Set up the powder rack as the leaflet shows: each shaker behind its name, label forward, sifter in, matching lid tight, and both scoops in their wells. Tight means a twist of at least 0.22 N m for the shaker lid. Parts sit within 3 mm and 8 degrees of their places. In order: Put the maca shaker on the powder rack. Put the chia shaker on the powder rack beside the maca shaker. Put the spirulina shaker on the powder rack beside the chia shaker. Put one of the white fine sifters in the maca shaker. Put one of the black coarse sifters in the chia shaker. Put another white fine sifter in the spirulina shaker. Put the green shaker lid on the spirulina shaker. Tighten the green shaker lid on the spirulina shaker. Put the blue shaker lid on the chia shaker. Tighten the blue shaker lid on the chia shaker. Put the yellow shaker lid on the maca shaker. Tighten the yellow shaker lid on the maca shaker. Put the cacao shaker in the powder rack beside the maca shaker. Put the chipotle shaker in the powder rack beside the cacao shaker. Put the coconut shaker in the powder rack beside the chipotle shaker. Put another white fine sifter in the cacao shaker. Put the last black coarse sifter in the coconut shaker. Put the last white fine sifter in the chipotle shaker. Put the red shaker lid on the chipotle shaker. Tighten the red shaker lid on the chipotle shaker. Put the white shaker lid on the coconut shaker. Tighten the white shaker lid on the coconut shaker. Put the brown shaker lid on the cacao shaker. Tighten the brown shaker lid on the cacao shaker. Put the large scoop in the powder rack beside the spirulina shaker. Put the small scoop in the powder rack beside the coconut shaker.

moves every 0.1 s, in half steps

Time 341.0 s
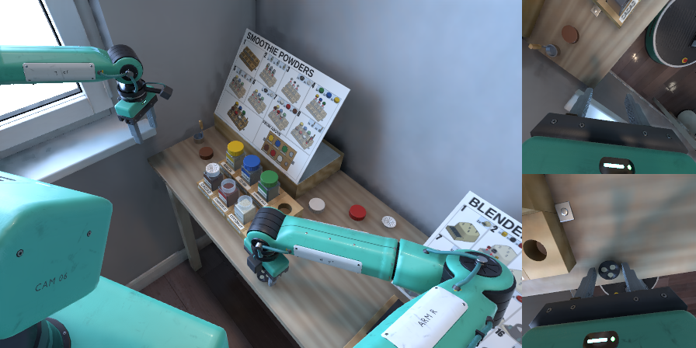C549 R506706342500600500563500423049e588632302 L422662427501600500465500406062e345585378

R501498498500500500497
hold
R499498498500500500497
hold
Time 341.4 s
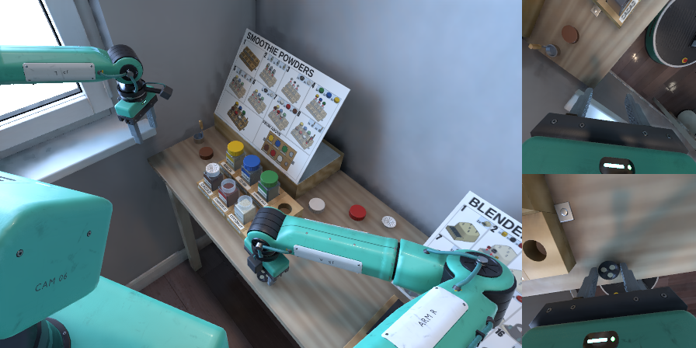C549 R506706342500600499563500423043e588632302 L422662427501600500465500406062e345585378

R499498498502500499497
hold
R501500498500500500497
hold
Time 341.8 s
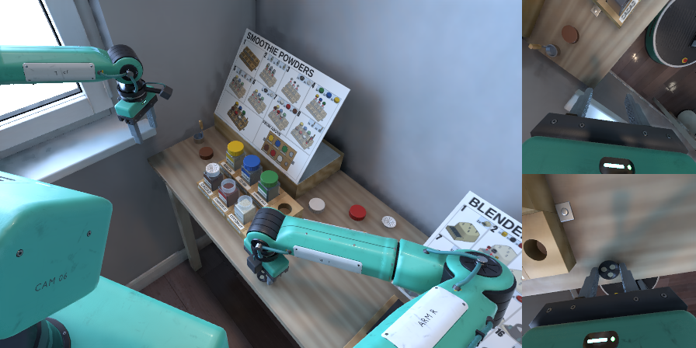C549 R506706342500600500563500423039e588632302 L422662427501600500465500406062e345585378

hold
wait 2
R499492498
R499482498
R499470498
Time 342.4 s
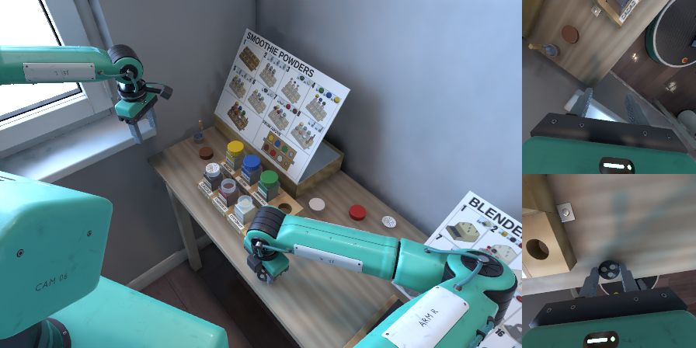C549 R506704342500600500563500423039e588631302 L422662427500600500465500406062e345585378

R501458498
R501442498
R500430500
R497422505
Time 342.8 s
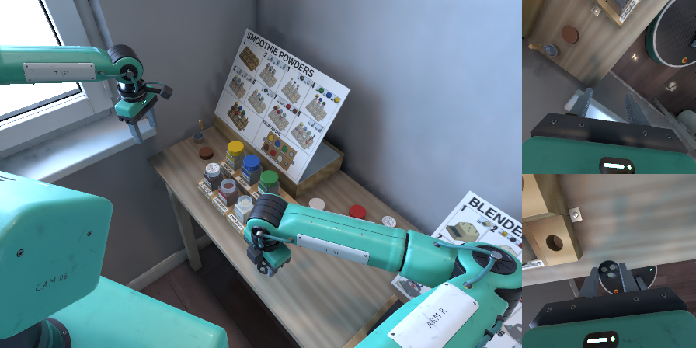C549 R506692342500600500563500423039e589625302 L422662427500600500465500406062e345585378

R496418516
R490424536
R484438552e476462538
R479460566
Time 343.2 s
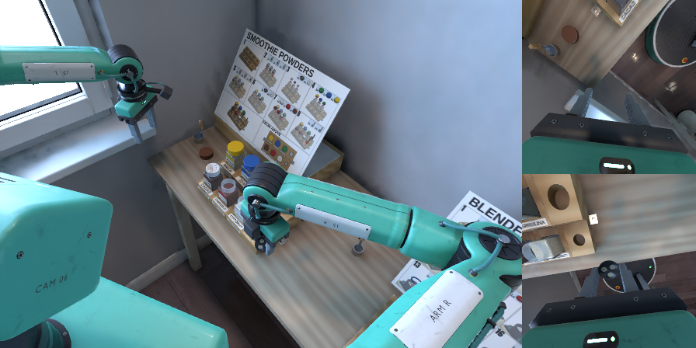C549 R504676350500600500563500423039e586616308 L422662427500600500465500406062e345585378

R476476576
R476488576
R479492571
R479492566
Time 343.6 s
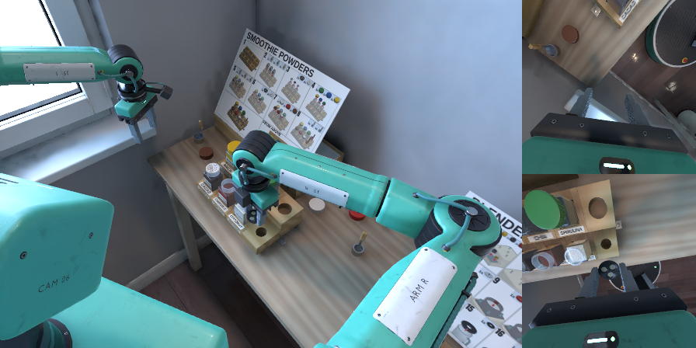C549 R499673367500600499563499423039e577614318 L422662427500600500465500406062e345585378

R481494557
R484496552
R487500548
R492510536
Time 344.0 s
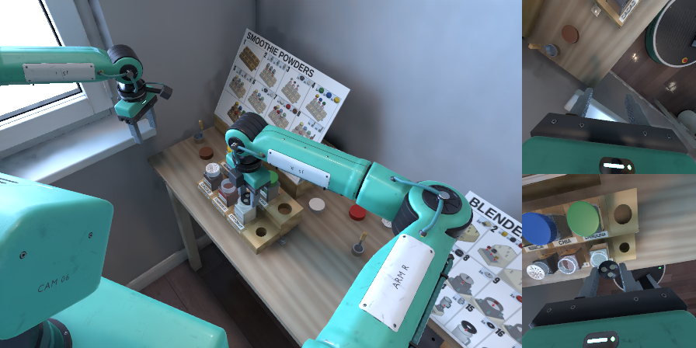C549 R495672379500600499563499423039e570614325 L422662427501600500465500406062e345585378

R494520523
R495522512
R497520503
R500514500
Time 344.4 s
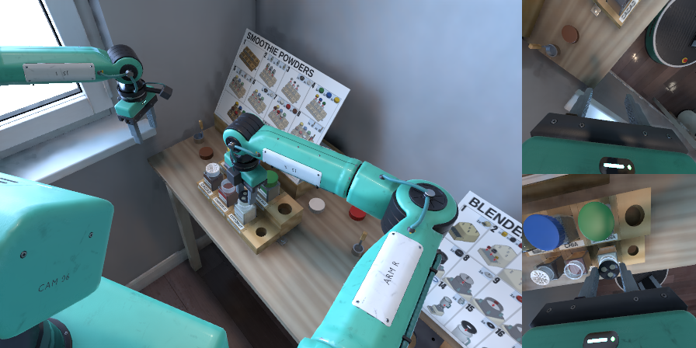C549 R493677383500600499564499423039e567617327 L422662427501600500465500406062e345585378

R501508498
hold
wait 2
R499498498
R499500498
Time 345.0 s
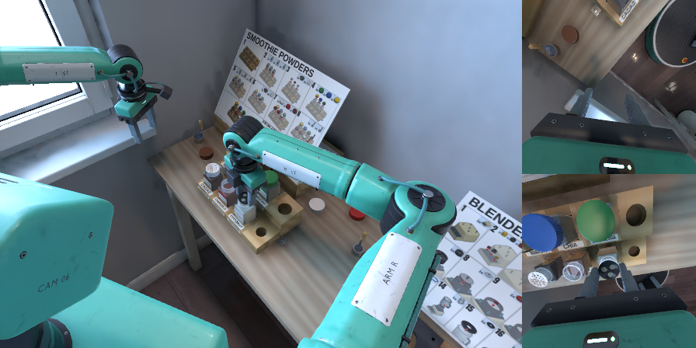C549 R493678383500600500563500423039e567618327 L422662427501600500465500406062e345585378

R499502498
R499504496
R499504496
R499504498
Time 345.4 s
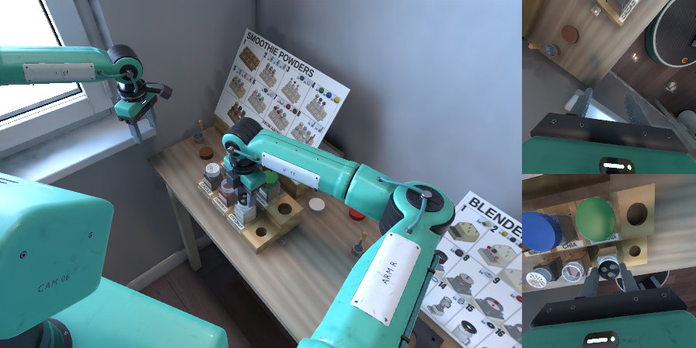C549 R493679383500600500563500423039e567618327 L422662427501600500465500406062e345585378

R499504498
R501504498
R501504498
R502506499
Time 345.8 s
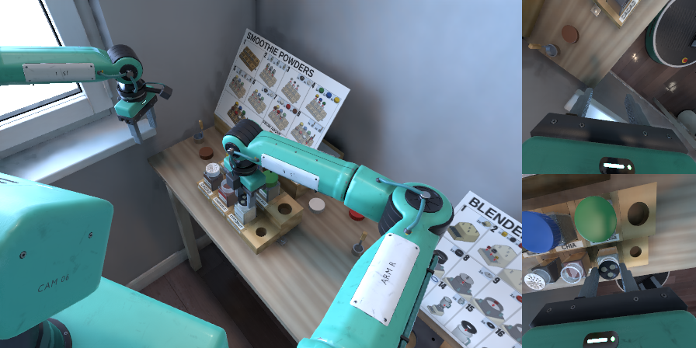C549 R493681383500600500563500423039e567619327 L422662427501600500465500406062e345585378

R501506498
R501504498
R501498498
hold
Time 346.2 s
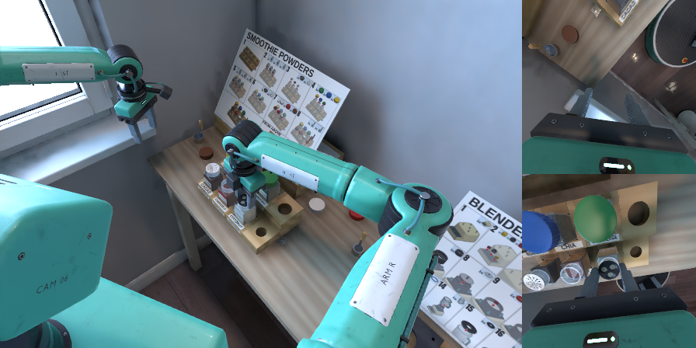C549 R493681383500600500563500423039e567619327 L422662427501600500465500406062e345585378

hold
hold
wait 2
R501498498500500500509
hold
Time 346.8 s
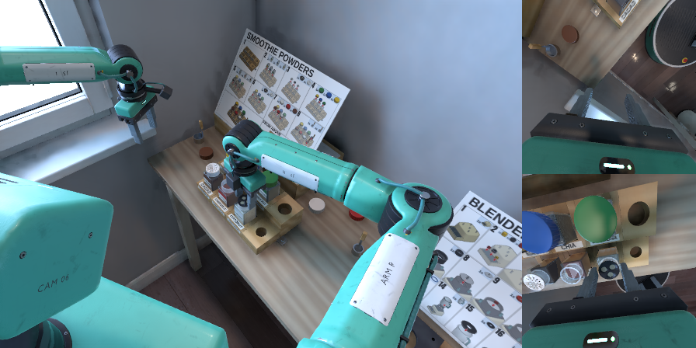C549 R493681383500600500563500423048e567619327 L422662427501600500465500406062e345585378

hold
R501498498
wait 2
R501490498
R503482497502502499504
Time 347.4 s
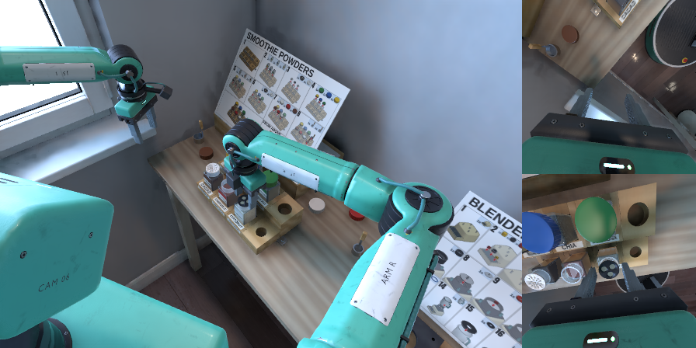C549 R493680383500600500563499423048e567619327 L422662427501600500465500406062e345585378

R507468494
R511456488
R526450482
R545450475
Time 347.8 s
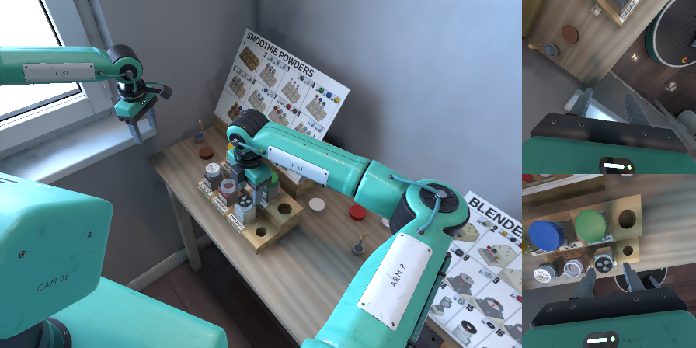C549 R497671381501600500563500422052e570614325 L422662427501600500465500406062e345585378

R566464471502500499500
R582480468503500497505
R590490466
R589494468501500498500
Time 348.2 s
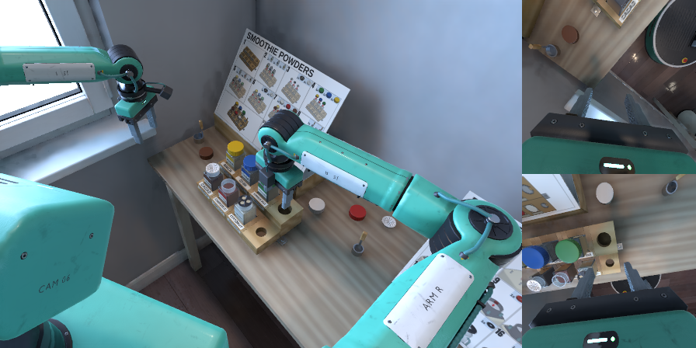C549 R515666374502600502563501422057e582612313 L422662427501600500465500406062e345585378

R588498475501500496500
R590500480501500496500
R592504488501500498500
R592510494501500498503
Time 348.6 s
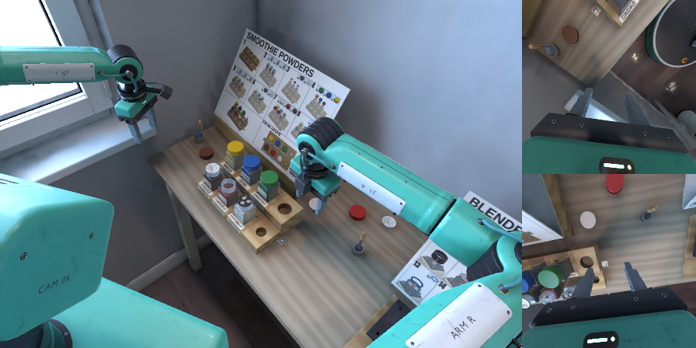C549 R536667371504600504563500422058e592612299 L422662427501600500465500406062e345585378

R590516503501500498500e525502455
R588520510501500498497
R587522513501500498500
R587522515503500497500
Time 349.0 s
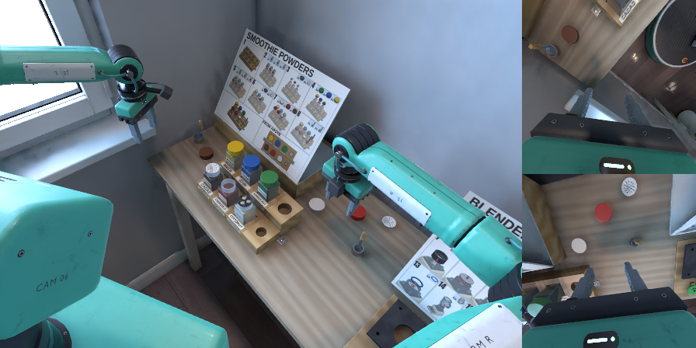C549 R555672373506600505563500422057e597613290 L422662427500600500465500406062e345585378

R590520516
R588520516
R592522515501500498500
R592522515503500497500
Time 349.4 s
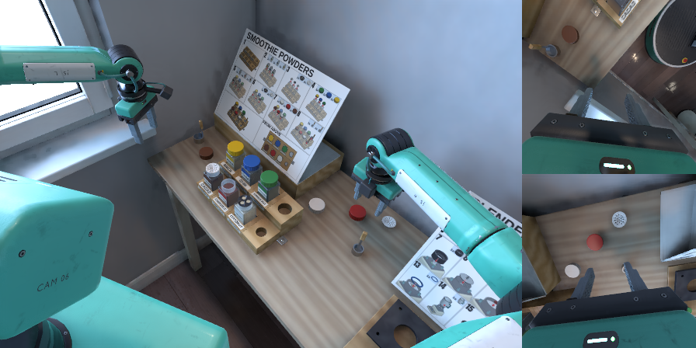C549 R575677377507600506563500422057e599615285 L422662427500600500465500406062e345585378

R587530514503500497503
R579540513
R564550513501500498497
R549554513
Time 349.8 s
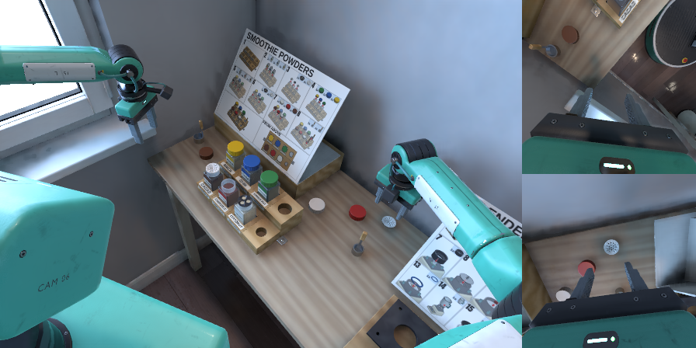C549 R592687381508600506563500422057e599619284 L422662427500600500465500406062e345585378

R536552508
R524548505
R513540502
R509532502
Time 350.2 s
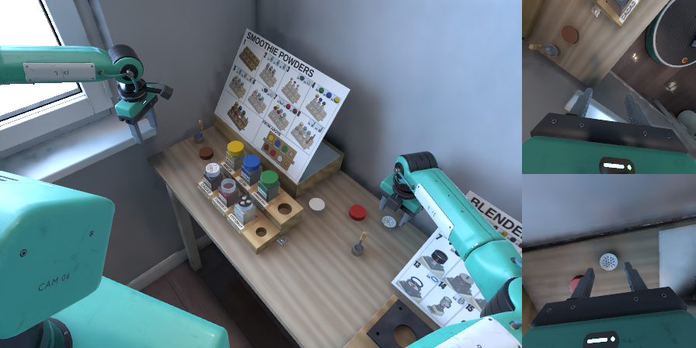C549 R597698382508599507563500422057e598624286 L422662427500600500465500406062e345585378

R504522501
R502512501500500500503
R502504499
R499500498500500500497
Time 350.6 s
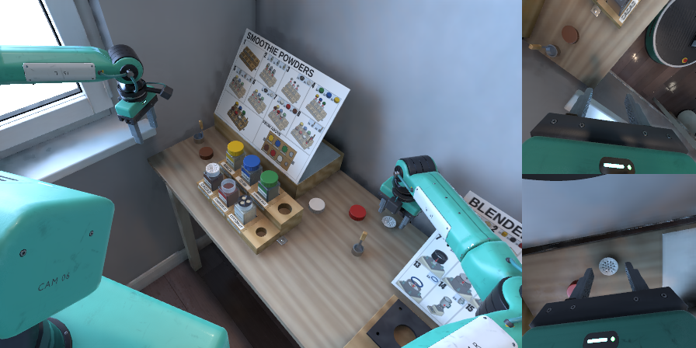C549 R598700383508599506563500422059e597625287 L422662427500600500465500406062e345585378

hold
hold
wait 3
R498496499502500499503
hold
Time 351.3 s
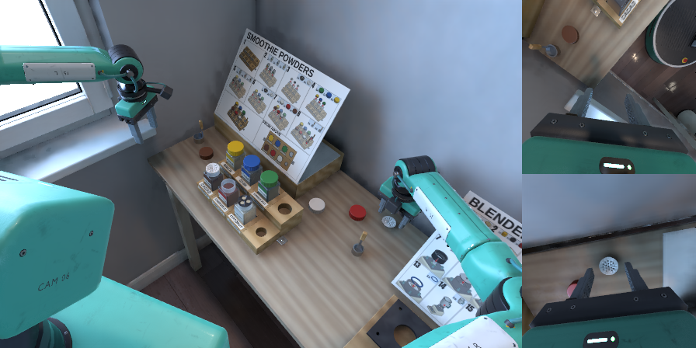C549 R597700383508599507563500422060e597625287 L422662427500600500465500406062e345585378

R498498499500500500497
hold
hold
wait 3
R499500498
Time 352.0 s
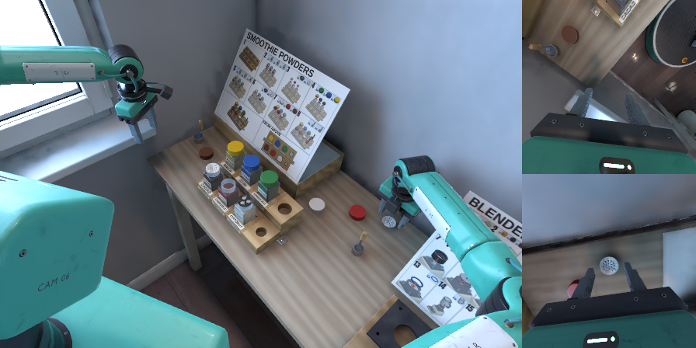C549 R597700383508599507563500422055e597625287 L422662427500600500465500406062e345585378

R499502498500500500503
R498506499
R498510501500500500497e497500511
R500514500
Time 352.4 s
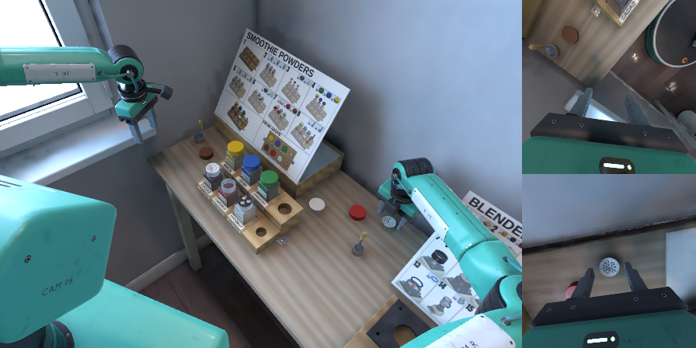C549 R597703383508599507563500422055e597626288 L422663427500600500465500406062e345585378

R499512498
R499510498500500500497
R499510498
R499506498
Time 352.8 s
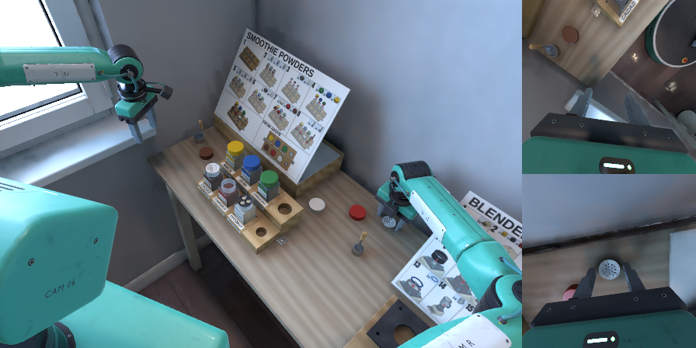C549 R597705383508599506563500422052e597627289 L422662427500600500465500406062e345586378

hold
hold
hold
R499498498502500499503
R500496500500500500497
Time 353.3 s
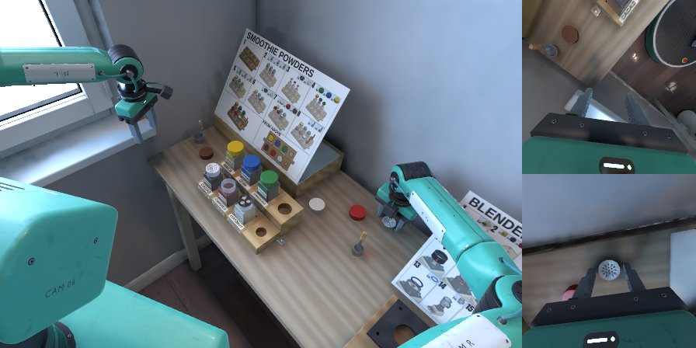C549 R597706383508599507563500422053e597627288 L422662427500600500465500406062e345586378

R499496498500500500497
R499498498500500500497
R501498498500500500497
R499498498500500500497
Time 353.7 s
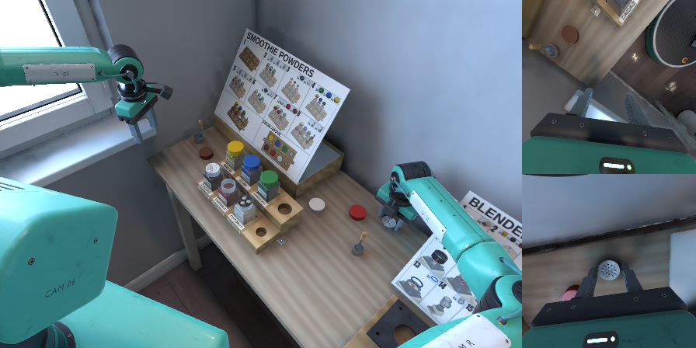C549 R598706383508599507563500422047e597627288 L422662427500600500465500406062e345586378

hold
R499498498500500500497
hold
R498498499500500500497
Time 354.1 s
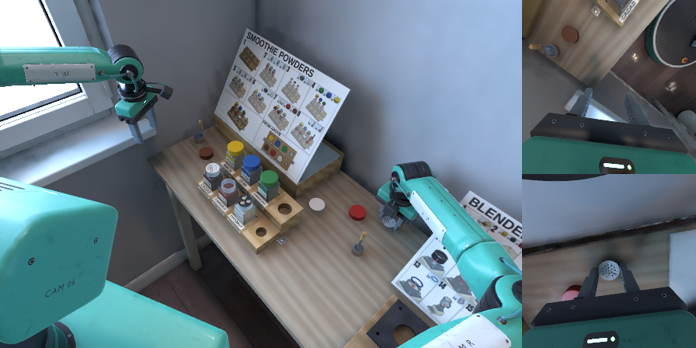C549 R598706383508599507563500422041e597627288 L422662427500600500465500406062e345586378

hold
R499498498500500500497
hold
hold
R499492498
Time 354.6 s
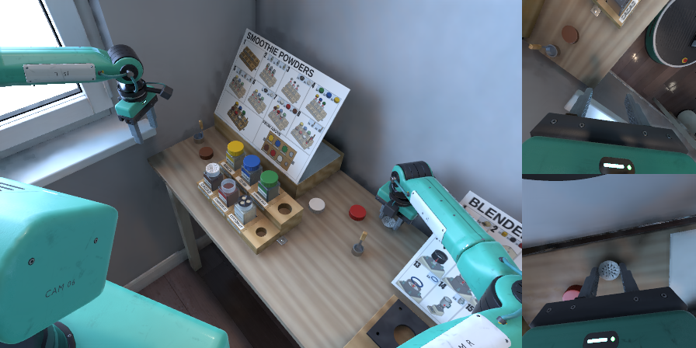C549 R598705383508600506563500422039e597627289 L422662427500600500465500406062e345586378

R497482497
R497466497
R495452495
R490436493
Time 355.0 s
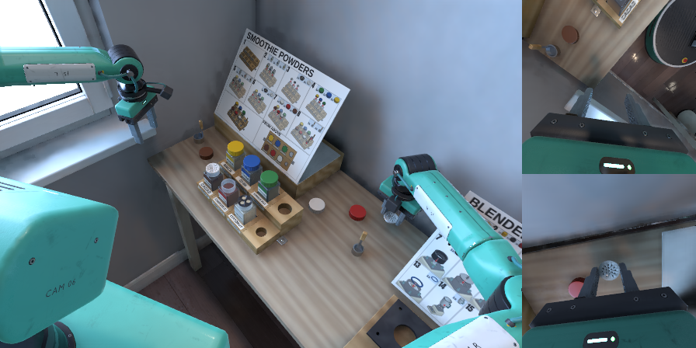C549 R597697382508599507563500422039e598624287 L422662427500600500465500406062e345586378

R483426490
R465424487
R446428484
R429444483
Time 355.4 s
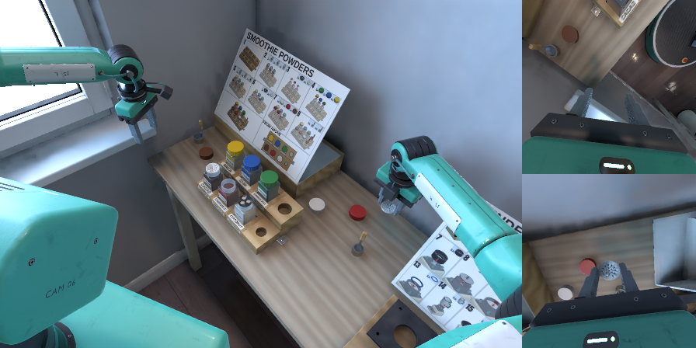C549 R588682380508599507563500422039e600618284 L422662427500600500465500406062e345586378

R418460482
R412470482
R408472485
R409472487e489484526
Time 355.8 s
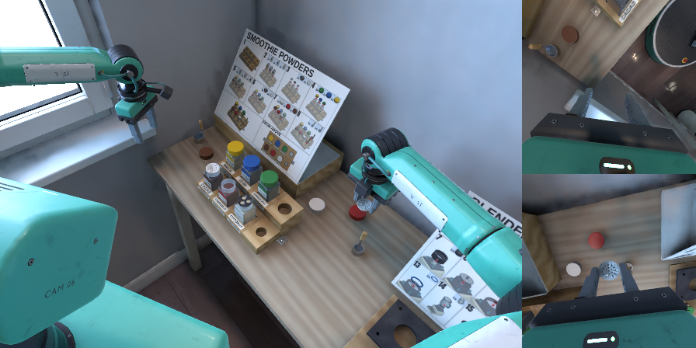C549 R571676377508599507563500422039e599615285 L422662427500600500465500406062e345586378

R409468487500500500500 Le505502503
R410470484e486486531
R413474481 Le504508501
R409470487e480482539
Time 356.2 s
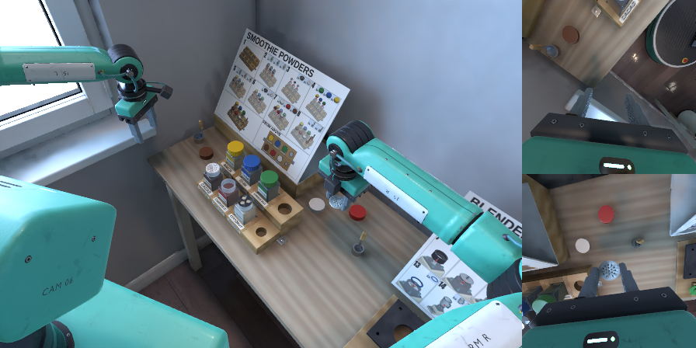C549 R549669373508599507563500422039e597612291 L422663427500600500465500406062e345585378

R407476487
R409476495
R410484499
R412486511
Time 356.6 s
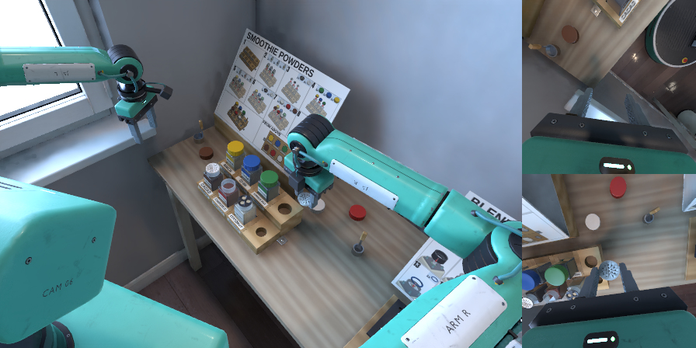C549 R528665373508599507563500422039e591609302 L422662427500600500465500406062e345585378

R410488521
R413494531
R417498538
R419500544
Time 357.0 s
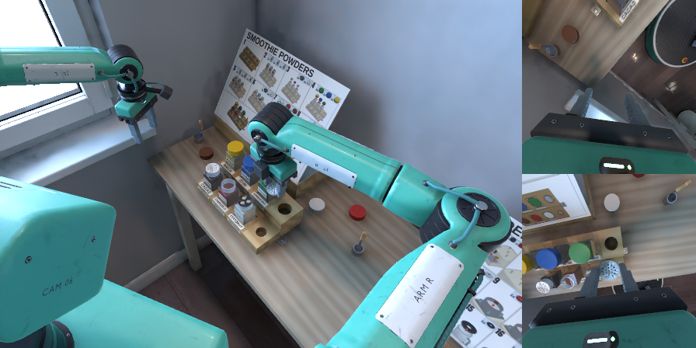C549 R509664381508599506563500422039e579609316 L422662427500600500465500406062e345585378

R420502546e429496564
R423502543
R428500539
R435504535
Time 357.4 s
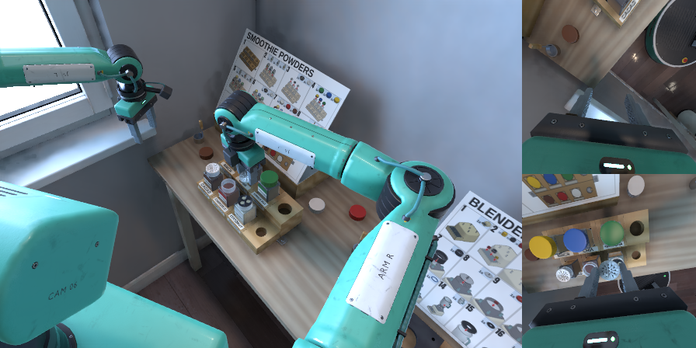C549 R494664390508599506563499422039e564608329 L422662427501600500465500406062e345587377

R440514532
R453524526
R464532521
R477536515
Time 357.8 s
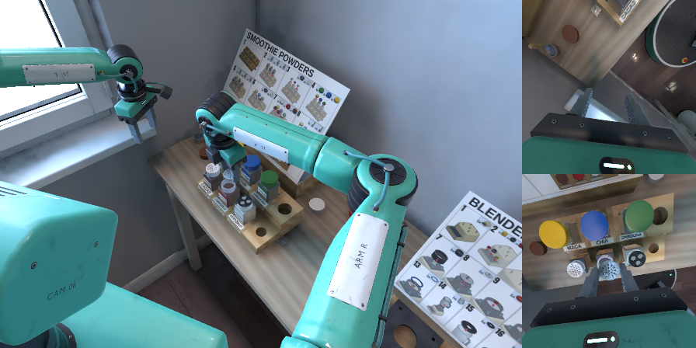C549 R483671397508599506563500422039e553611336 L422662427501600500465500406062e345587378

R488534508
R495530504
R496524501
R498514501
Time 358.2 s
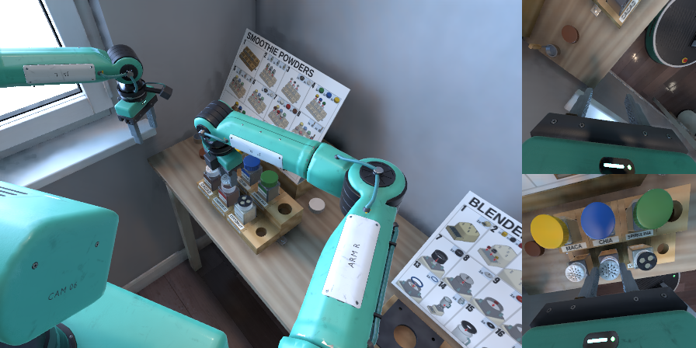C549 R481677398508599506563500422039e550615337 L422662427501600500465500406062e345587378

R498508501
hold
hold
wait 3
R503498497
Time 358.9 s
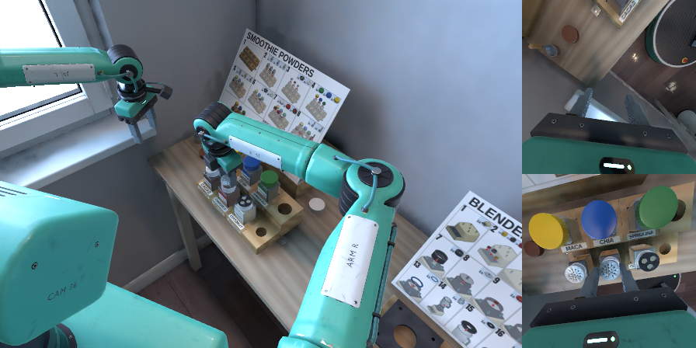C549 R481678399508599507563500422039e550616338 L422662427501600500465500406062e345587378

hold
R503498495
hold
hold
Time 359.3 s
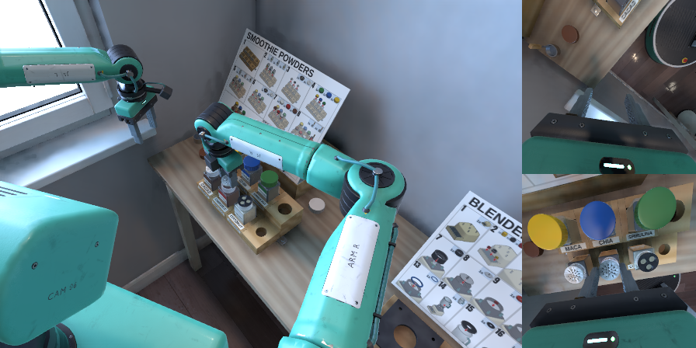C549 R481678398508599507563500422039e550616337 L422662427501600500465500406062e345587378

hold
R501502498
R499504498
R499506498
R501506498
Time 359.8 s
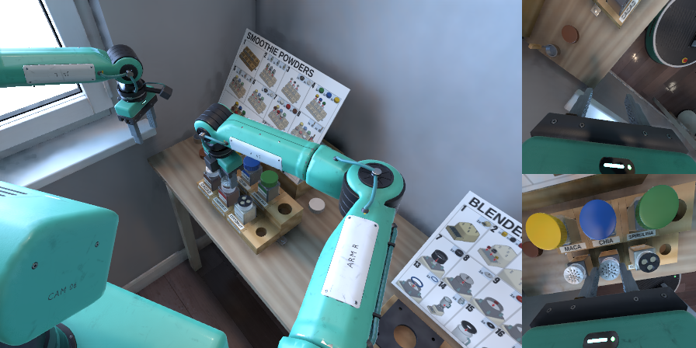C549 R481679398508599507563500422039e550616338 L422662427501600500465500406062e345587378

R501504498
R501504498
R501506498
R501498498
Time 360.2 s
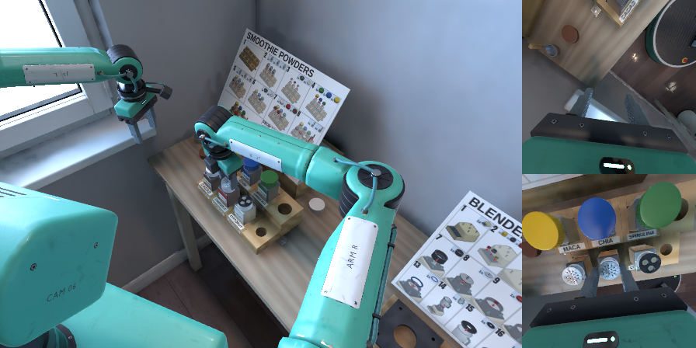C549 R481680398508599507563500422039e550617337 L422662427501600500465500406062e345587378

hold
hold
hold
hold
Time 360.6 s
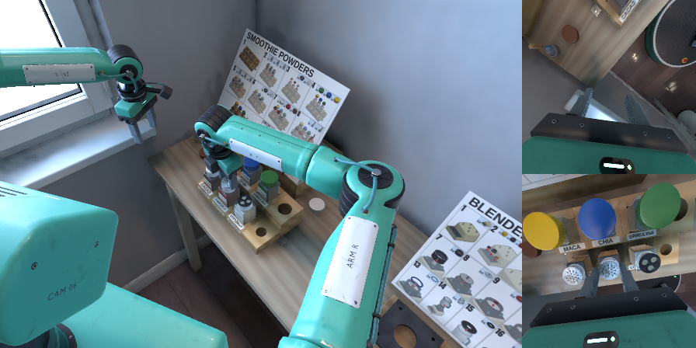C549 R481680398508599507563500422039e550617337 L422662427501600500465500406062e345587378

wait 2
R501498498499500502500
R501496498497500505500
R501496498495500505500
R501496496493500506500
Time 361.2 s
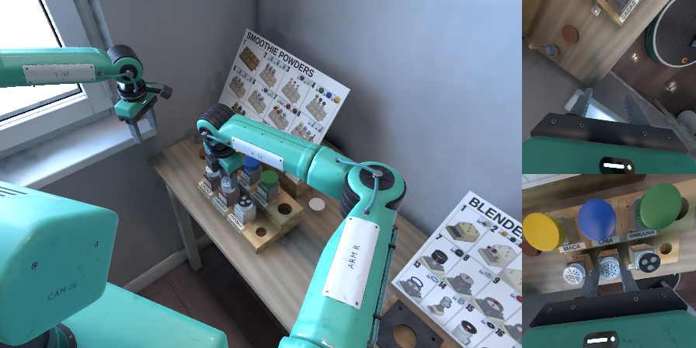C549 R481679398506600505563500422039e550617337 L422662427501600500465500406062e345587378

R501498496494500508500
R501498496496500507500
R501496498497500505500
R501496498497500503500
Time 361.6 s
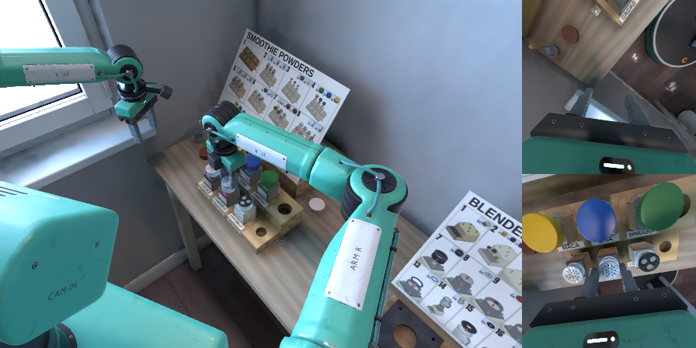C549 R481679398501600501563500422039e551619337 L422662427501600500465500406062e345587378

R503498495
hold
hold
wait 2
R501500498
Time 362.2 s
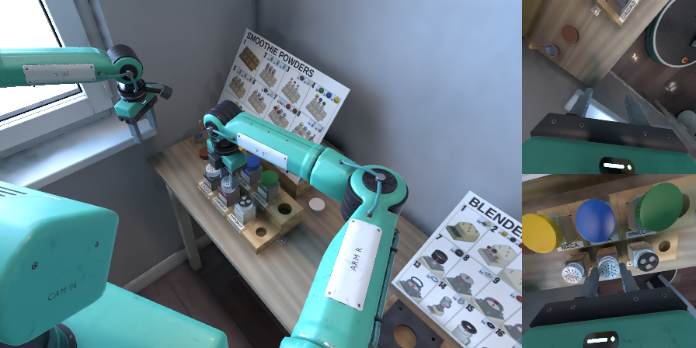C549 R481679398500600500563500422039e551619337 L422662427501600500465500406062e345587378

R499502498
R499504498
R501504498
R501504498
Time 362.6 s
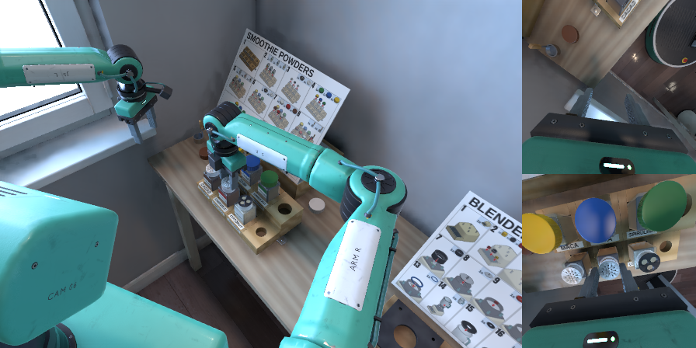C549 R481680398500600500563500422039e551619337 L422662427501600500465500406062e345587378

R501504498
R501504498
R501504498
R501506498
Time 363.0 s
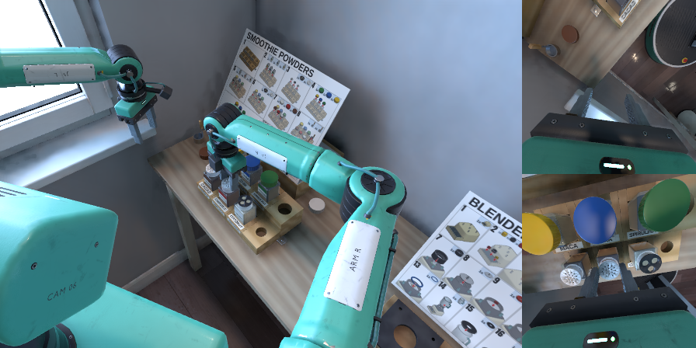C549 R481681398500600500563500422039e551620337 L422662427501600500465500406062e345587378

R501498498
hold
hold
hold
hold
